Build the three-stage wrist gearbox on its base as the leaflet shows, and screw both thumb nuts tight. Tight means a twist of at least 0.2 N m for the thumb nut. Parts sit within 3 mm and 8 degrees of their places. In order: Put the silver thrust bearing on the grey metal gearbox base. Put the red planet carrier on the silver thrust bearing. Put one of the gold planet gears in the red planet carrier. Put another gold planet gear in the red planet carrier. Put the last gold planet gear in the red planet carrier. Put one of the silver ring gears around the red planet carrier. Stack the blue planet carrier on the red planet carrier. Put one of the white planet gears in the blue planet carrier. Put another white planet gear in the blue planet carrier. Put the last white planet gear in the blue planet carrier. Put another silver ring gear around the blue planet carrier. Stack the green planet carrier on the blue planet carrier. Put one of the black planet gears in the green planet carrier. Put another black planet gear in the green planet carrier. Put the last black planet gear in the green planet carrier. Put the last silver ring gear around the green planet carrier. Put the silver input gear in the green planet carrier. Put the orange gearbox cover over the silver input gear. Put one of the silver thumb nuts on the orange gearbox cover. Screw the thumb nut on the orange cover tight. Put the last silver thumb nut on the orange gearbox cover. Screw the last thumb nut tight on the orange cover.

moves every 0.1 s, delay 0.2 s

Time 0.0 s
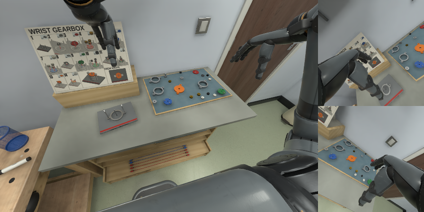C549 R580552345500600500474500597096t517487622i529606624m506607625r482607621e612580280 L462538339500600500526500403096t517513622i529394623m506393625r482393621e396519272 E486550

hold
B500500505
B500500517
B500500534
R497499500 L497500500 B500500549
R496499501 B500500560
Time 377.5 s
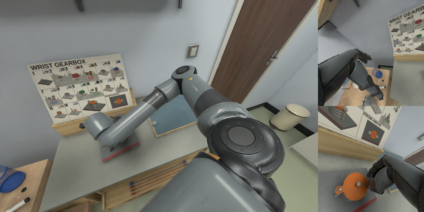C545 R450624331499600501524499597015t517529623i524558624m506563625r486542556e525555342 L390539277500600500589500454096t517513622i529394623m506393625r482393621e386522187 E462545

Rt502510498i500496499m500494498
Rt500499500i500501500m500501500
Rt500499500i500501500
Rt501499500i500502500m500502500
Rt501498500i500502500m500502500
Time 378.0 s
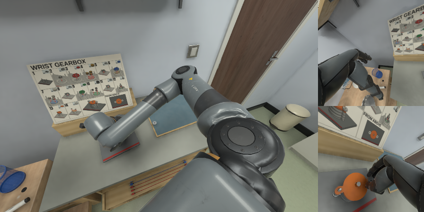C545 R451624331499600501524499597017t516527623i525558625m506564625r486542556e525555342 L390539277500600500589500454096t517513622i529394623m506393625r482393621e386522187 E462545

Rt500496500i501506500m500504500r500500501
Rt500492500i501514499m500508499r500499505
Rt500495500i501514499m500506499r500497506
Rt500498500i501508500r500498507
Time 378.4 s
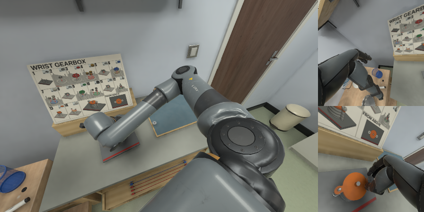C544 R451624331499600501525499597025t517524623i525563625m506568625r486542557e525556342 L390539277500600500589500454096t517513622i529394623m506393625r482393621e386523187 E462545

Ri500501500r500499505
Rr500500504
hold
hold
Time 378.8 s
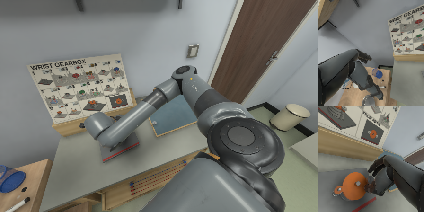C544 R451624331499600501525499597036t517520623i526574624m506573624r487540565e525556342 L390539277500600500589500454096t517513622i529394623m506393625r482393621e386523187 E462545

Rr500500501
hold
R500496500
R500487500500499500500
R504481502
R511484507500498500500
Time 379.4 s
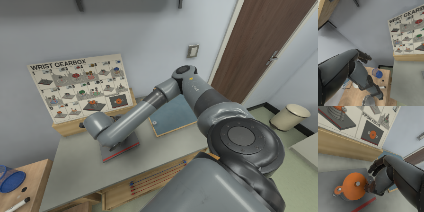C544 R451622331499600501525499597036t517521623i526573624m506573624r487540567e525555342 L390539277500600500589500454096t517513622i529394623m506393625r482393621e386523187 E462545

R521492512500497500500
R532501518500496499500e537488502
R539508522500496499500
R541512524500496500500
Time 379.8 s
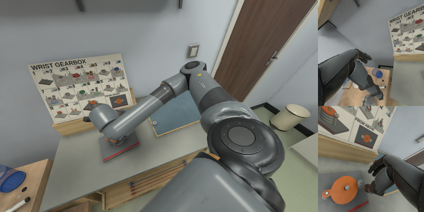C544 R457617335499600501521499598036t517521623i526573624m506573624r487540567e533551344 L390539278500600500589500454096t517513622i529394623m506393625r482393621e386522187 E462545

R542515523500496500500
R542516523500496500500
R540517523500496500500e543490486
R537517521500496499500e535489486
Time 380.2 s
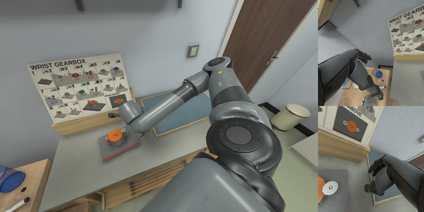C545 R475622346500600501515499599036t517521623i526573624m506573624r487540567e553547342 L390538277500600500589500454096t517513622i529394623m506393625r482393621e386522187 E462545

R530516517500496499500
R521516512500497500500
R512512507500498500500
hold
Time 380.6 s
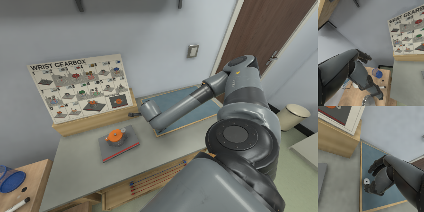C544 R490630354501600501508499600036t517521623i526573624m506573624r487540567e569544336 L390539278500600500589500454096t517513622i529394623m506393625r482393621e385523187 E462545

R501501500
hold
hold
R499509500t500496500i500504500m500504500
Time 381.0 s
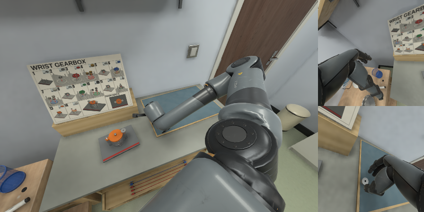C544 R492632355501600501507499600036t517521623i526573624m506573624r487540567e572544335 L390539277500600500589500454096t517513622i529394623m506393625r482393621e386523187 E462545

R498519501
R499520501
R500517500
R500510499
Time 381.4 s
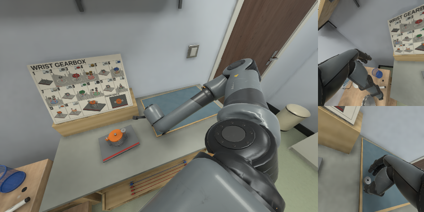C544 R492637356501600501507499600042t517518623i526576624m506576624r487540567e570547336 L390539277500600500589500454096t517513622i529394623m506393625r482393621e386523187 E462545

hold
hold
hold
Rt500503500i500498500m500498500
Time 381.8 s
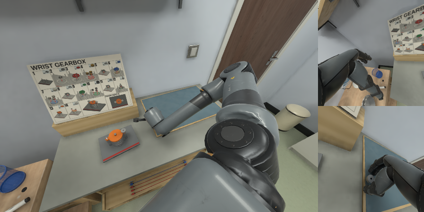C544 R492641355501600501507499600043t517517623i526577624m506577624r487540567e569550336 L390539277500600500589500454096t517513622i529394623m506393625r482393621e386523187 E462545

Rt500509500i499493500m500492500
Rt500512500i499489500m500488500
Rt500511500i499489500m500488500
Rt500510500i499490500m500488500
Rt500509500i499491500m500495500
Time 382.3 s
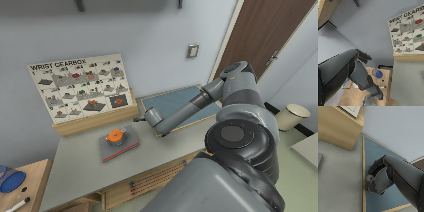C544 R492641355501600501507499600026t517526623i526569624m506568625r487540567e569549336 L390539277500600500589500454096t517513622i529394623m506393625r482393621e386523187 E462545

Rt501503499i500501500m500498499r500500499
Rt501510496i500499498m500495496r500500497
Rt502516494i500496498m500492496
Rt501509497i500497499m500495497r500500497
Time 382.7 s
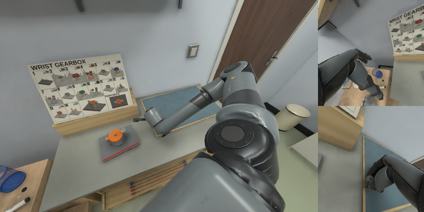C544 R492641356501600501507499600019t517528624i525564625m506565625r487540566e569549336 L390539277500600500589500454096t517513622i529394623m506393625r482393621e386523187 E462545

Rt500510497i500495499m500492497r500500497
Rr500500497
Rm500492498r500500497
R500498500500499500500
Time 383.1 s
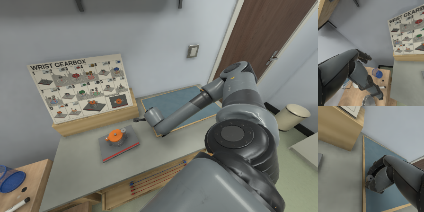C544 R492641355501600501507499600018t517530623i525564624m506565624r487540562e569550336 L390539277500600500589500454096t517513622i529394623m506393625r482393621e386523187 E462545

R500493500500498500500r500500497
R499487500500496500500
R495485499500492500500
R491485498500489500500r500501499
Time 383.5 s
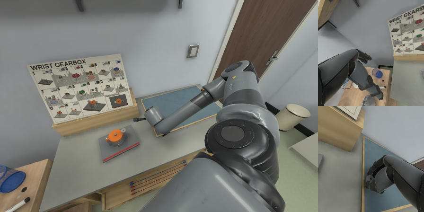C545 R492639355501600501505499600018t517530623i525564624m506565625r487540559e570549336 L390539277500600500589500454096t517513622i529394623m506393625r482393621e386523187 E462545

R485485497500487500500
R479485496500486500500
R475487495500485500500m500492497r500501499e492494504
R473489495500485501500
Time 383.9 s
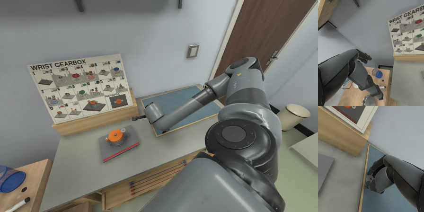C544 R487632355501600501488499599018t517530623i525564624m506565625r487541558e571545335 L390539277500600500589500454096t517513622i529394623m506393625r482393621e385523187 E462545

R472491495500485501500
R472492494500484500500
R472492494500483500500
R471492493500483500500
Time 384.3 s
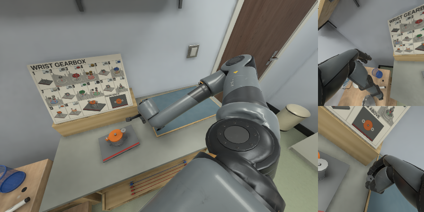C544 R475628352500600501465499594018t517530623i525564624m506565625r487542557e567544337 L390539277500600500589500454096t517513622i529394623m506393625r482393621e386523187 E462545

R472492492500484500500t500511497r500501500
R473492490499483500500t500510498
R474492489500483501500
R474492488500483501500t501511497e485496504
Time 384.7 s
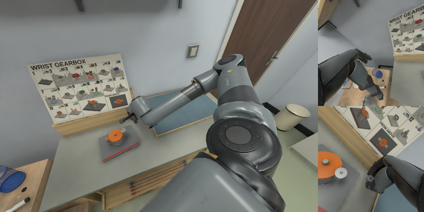C544 R462625349501600501442500582018t517530623i525564624m506565625r487542557e561545339 L390539277500600500589500454096t517513622i529394623m506393625r482393621e386523187 E462545

R475491485500483500500
R477491483500483500500t501512497
R478491481500483501500t501511497
R480491480500483501500
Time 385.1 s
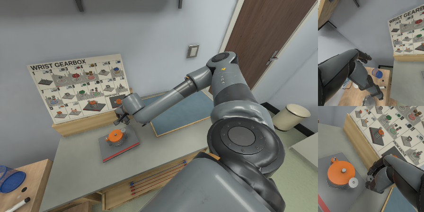C544 R451621342501600501423500564018t517529623i525563624m506565625r486543557e555543341 L390539277500600500589500454096t517513622i529394623m506393625r482393621e386523187 E462545

R482491478499483500500
R483491477500484500500
R484492476500484500500e486492502
R485494476500484500500
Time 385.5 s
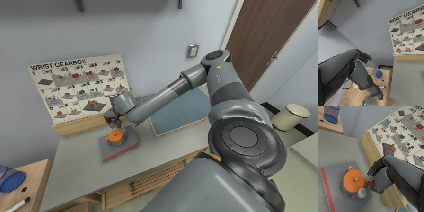C544 R442617333500600501409500542018t517529623i525563624m506565625r486543557e550542342 L390539277500600500589500454096t517513622i529394623m506393625r482393621e386523187 E462545

R486497479500485500500m500492497
R488500482499485500500t500511497
R491502486499486500500
R493505489500487500500
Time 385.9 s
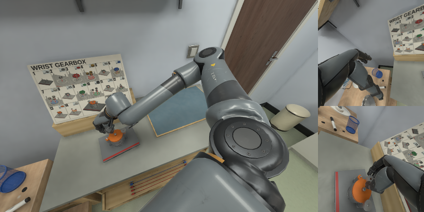C544 R436616324500600501402500519018t517529623i525563624m506565625r486543557e543540343 L390539278500600500589500454096t517513622i529394623m506393625r482393621e386523187 E462545

R496507493500487501500
R498507497500488501500
R500505500500493500500
R500502500
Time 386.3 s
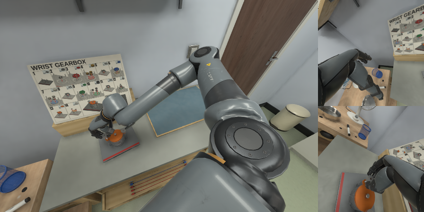C544 R433618319500600501400500499018t516529623i525563624m506565625r486543557e539540343 L390539277500600500589500454096t517513622i529394623m506393625r482393621e386523187 E462545

hold
Ri500497499
hold
R501501499
R501503499
R501503499
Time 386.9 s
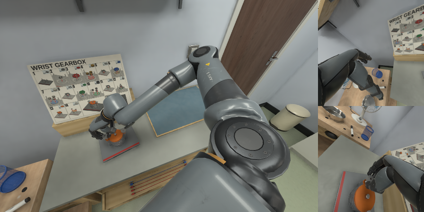C544 R433619319500600501400500495018t516529623i525563624m506565625r486543557e538539343 L390539277500600500589500454096t517513622i529394623m506393625r482393621e386523187 E462545

R500502500
R500502500
R500503500
R500504500
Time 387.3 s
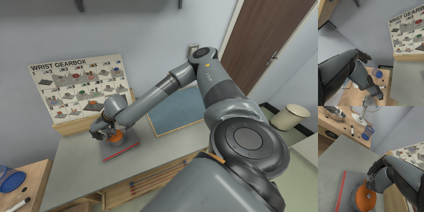C544 R433620319500600501400500495018t516529623i525563624m506565625r486543557e538540343 L390539277500600500589500454096t517513622i529394623m506393625r482393621e386523187 E462545

R500499500
Rt501511497i500496499m500491496
hold
R501500499
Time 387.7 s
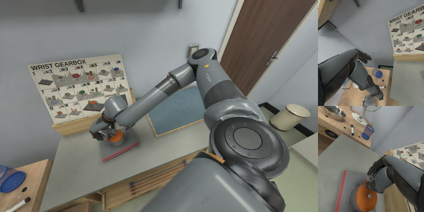C545 R433621319500600501400500495018t516529623i525563624m506565625r486543557e538541343 L390539277500600500589500454096t517513622i529394623m506393625r482393621e386523187 E462545

hold
hold
hold
R499500501
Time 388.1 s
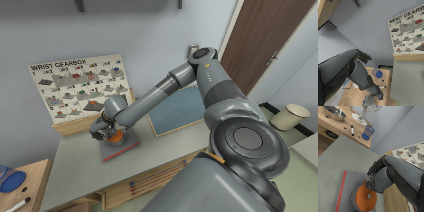C544 R433620319500600501400500495018t517529623i525563624m506564624r486543557e538541343 L390539277500600500589500454096t517513622i529394623m506393625r482393621e386523187 E462545

R499500502
R500501502
R501501500
R502500499
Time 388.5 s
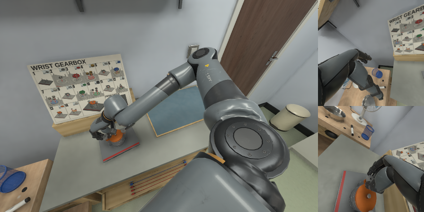C544 R433621320500600501400500495018t517529623i525563624m506564624r486543557e538541343 L390539277500600500589500454096t517513622i529394623m506393625r482393621e386523187 E462545

R502500498
R501501498
R500501498t501513496
R500501498t501515496i500495499m500490496
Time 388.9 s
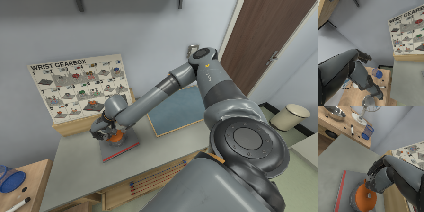C544 R433621319500600501400500495018t517529623i525563624m506564624r486543557e539541343 L390539277500600500589500454096t517513622i529394623m506393625r482393621e386523187 E462545

R499501499t501516495i500494499m500489496
hold
R499501500t501513496i500496499m500490496
R499500501t501511497i500497499m500492497
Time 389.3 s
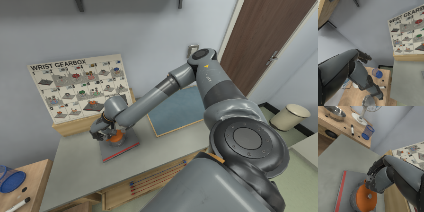C545 R433621319500600501400500495017t517530623i525563624m506564624r486543557e538541343 L390539277500600500589500454096t517513622i529394623m506393625r482393621e386523187 E462545

R500500502
hold
Ri500497499
hold
